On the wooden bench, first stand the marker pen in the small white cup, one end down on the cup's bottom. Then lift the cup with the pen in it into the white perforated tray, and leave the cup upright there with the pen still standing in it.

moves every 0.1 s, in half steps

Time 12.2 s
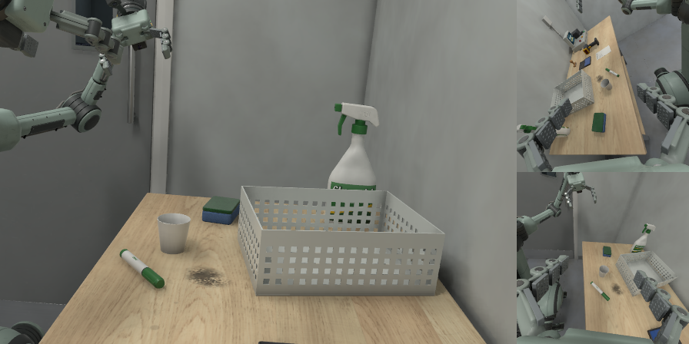C514 R439514431526542587596498473116e395565352 L435523540526551418407535492116e382564614

hold
L501508488
L504520470500498502500
L508532448500494504500
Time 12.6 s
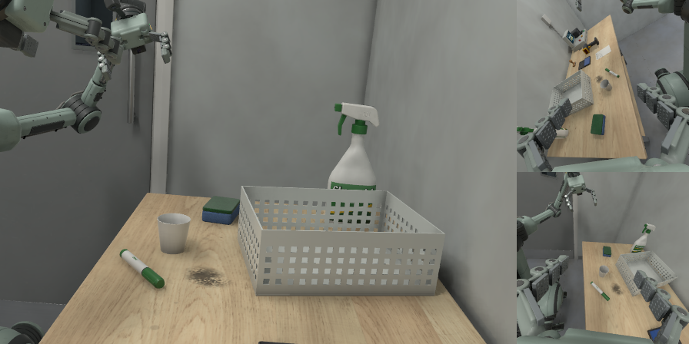C514 R439514431526542587596498473116e395565352 L436526535527552419407534491116e382565614

L511544433499488508460
L512552423497484510460
L512558419497480512460
L512562417497478514460
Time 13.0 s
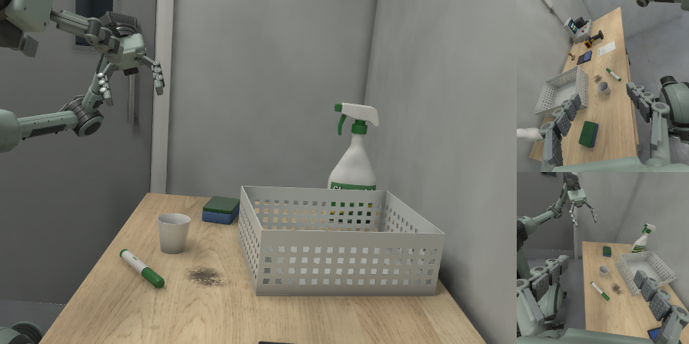C514 R439514431526542587596498473116e395565352 L439538518533553422406526478080e384567613

L512562417497478514465
L512564419495478514500
L512564419495476514500
L512566419495476514500
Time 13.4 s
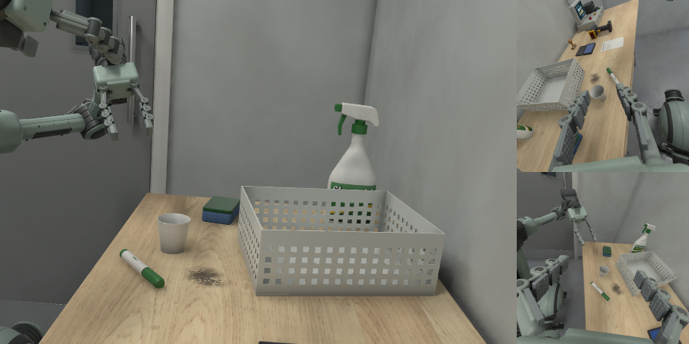C514 R439514431526542587596498473116e395565352 L442552500540555427409516461052e391568609

L512566419495478514500
L512566421495478514500e555500462
L512568423493476514500
L512566427495478512500
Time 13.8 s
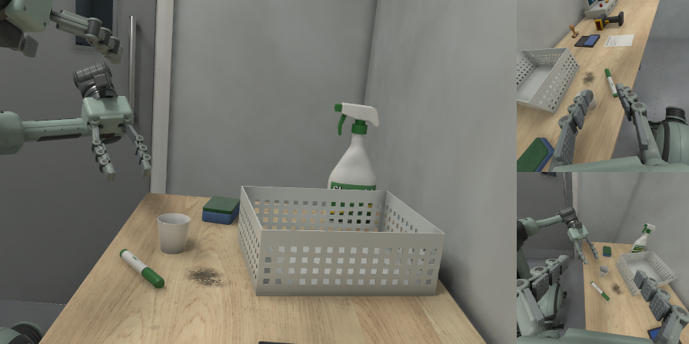C514 R439514431526542587596498473116e395565352 L444565484546557432415506448052e403569601

L509562431495482510500
L509554440496488506500
L505542456498492504500
L504526474
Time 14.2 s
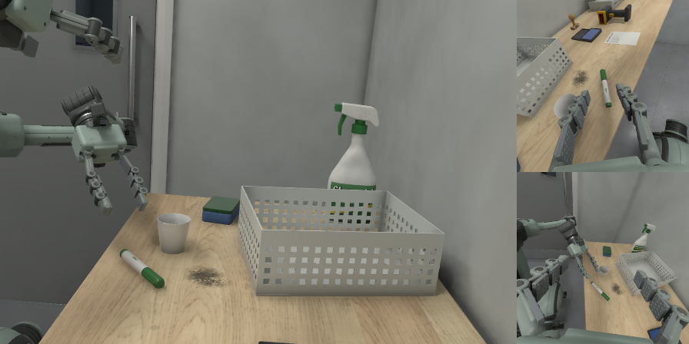C514 R439514431526542587596498473116e395565352 L446578471550558435421500439052e414573590

hold
hold
L500500500
hold
L504510494
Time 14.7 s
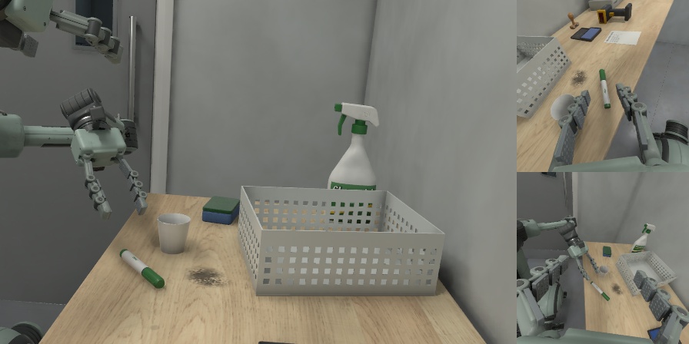C514 R439514431526542587596498473116e395565352 L446578470550558435421500439052e415573589

L513526487
L518542479
L520552475
L518552477500500498500
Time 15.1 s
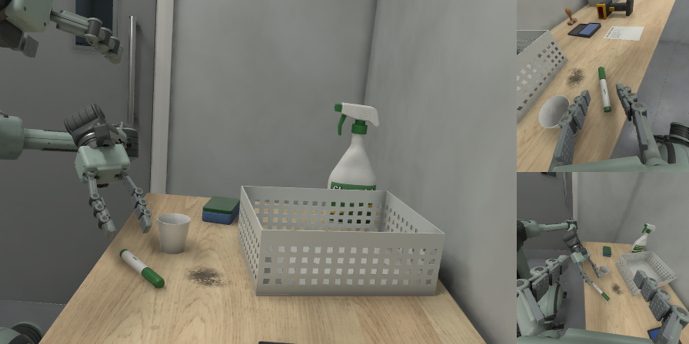C514 R439514431526542587596498473116e395565352 L450587466550558435421500439052e416579586

L513548483
L509538489
L507528492e498512500
L502518496
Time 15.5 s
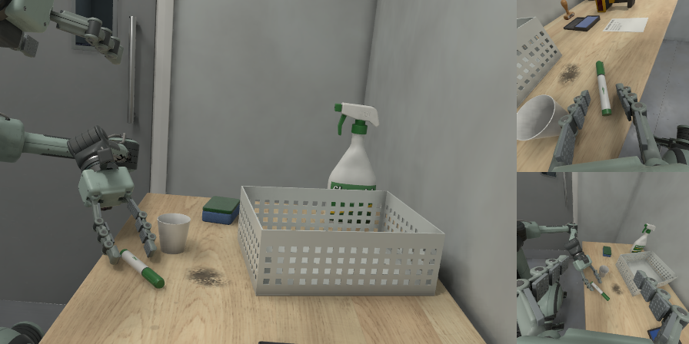C514 R439514431526542587596498473116e395565352 L452595463550557435421500439052e417584584

hold
hold
L500498500500500500460
L500498500500500500460
L500500500500500500460
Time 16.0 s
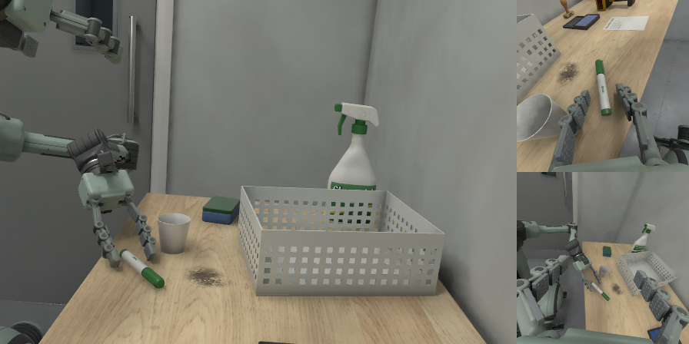C514 R439514431526542587596498473116e395565352 L452596463550557435421500439052e417584584

hold
L500500500500500500460
L500500500500500500467
hold
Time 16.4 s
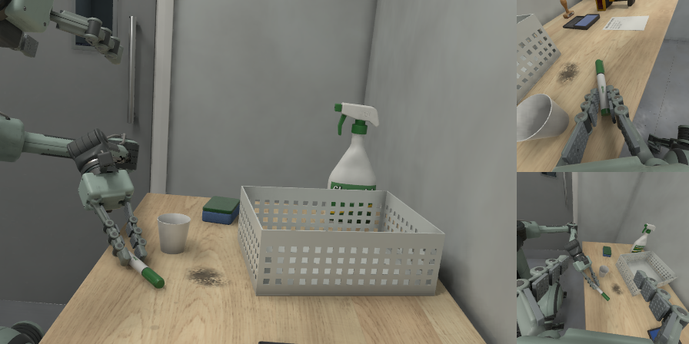C514 R439514431526542587596498473116e395565352 L452596463550557435421500439016e417584584

hold
hold
L500486500
L500466500
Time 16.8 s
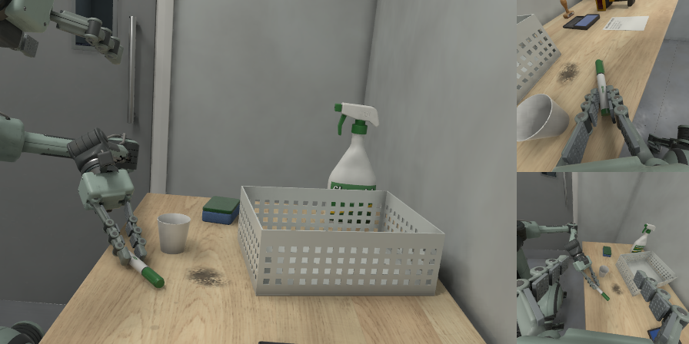C514 R439514431526542587596498473116e395565352 L452595463550557435421500439016e417584584

L500446500506504494500
L502432502513508485500
L502432502522516476500
L500444502533522466500
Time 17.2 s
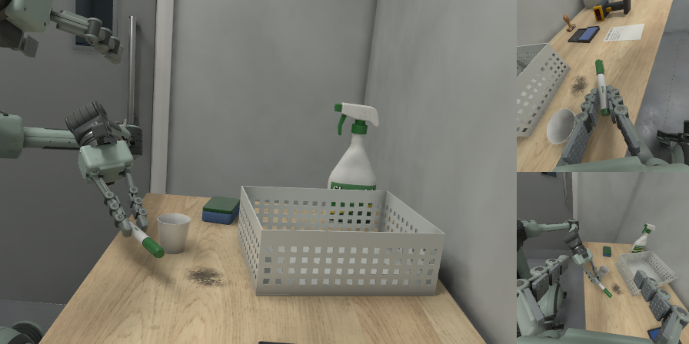C514 R439514431526542587596498473116e395565352 L452582463552558437417515445016e420573582

L502454504537526461500
L502456506539528461500e503434492
L501456508541528463500
L501456508541526465500
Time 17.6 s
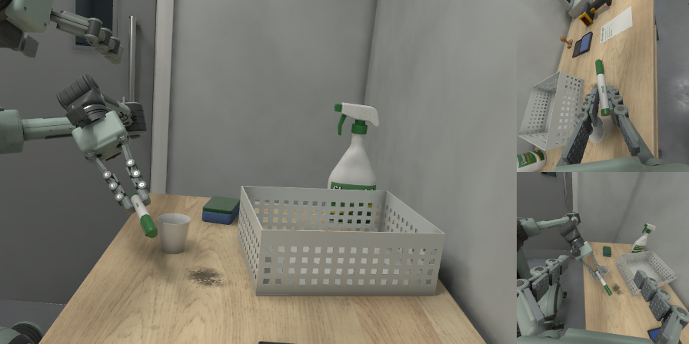C514 R439514431526542587596498473116e395565352 L453571464557560444419552473016e421559580

L501456508541528467500
L503456512543528467500
L503458516543528467500
L503460518544530469500
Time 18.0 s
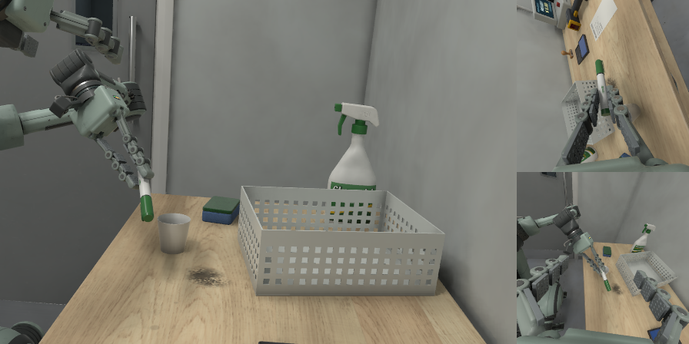C514 R439514431526542587596498473116e395565352 L453562467561562451433574510016e420548578

L504464524544530471500
L504468530544530471500
L505474537546530471500
L505480538546530473500
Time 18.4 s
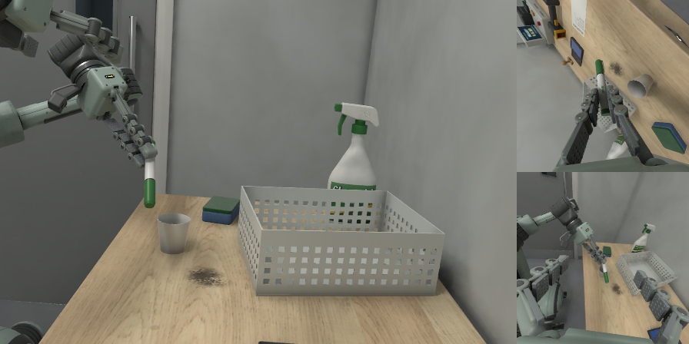C514 R439514431526542587596498473116e395565352 L454555472564564458454576545016e416541580

L505486542548530476500
L507490545548530478500
L505494544546530479500
L505500544543528483500
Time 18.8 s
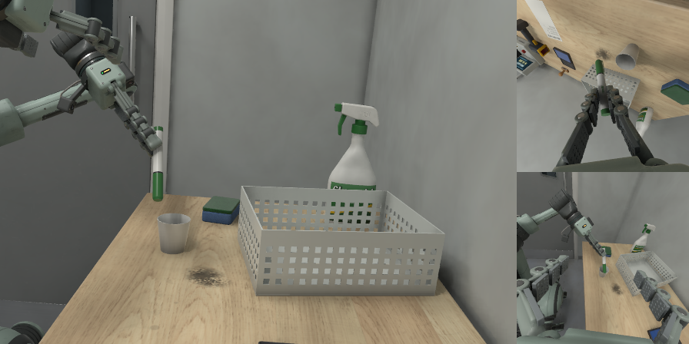C514 R439514431526542587596498473116e395565352 L455552483567566467485557581016e412538585

L505504544535524487500
L507508543523516492500e475506532
L506506533512508495500
L501502514
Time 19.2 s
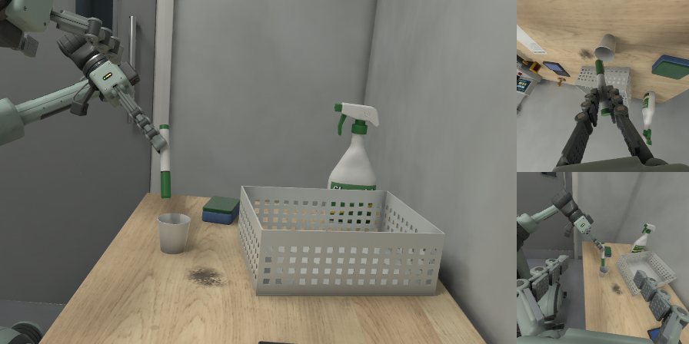C514 R439514431526542587596498473116e395565352 L456553492568567470500541591016e407539591

hold
hold
L502500498
L513508493
